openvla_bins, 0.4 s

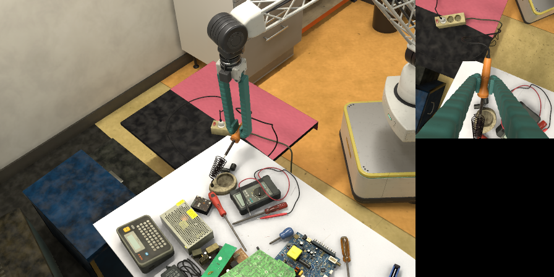R 111 -37 1591, 13 64 76, 84 32 -43, 20. Camera 1275, -10 -68 -73

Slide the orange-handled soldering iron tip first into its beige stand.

124 134 125 128 128 128 0
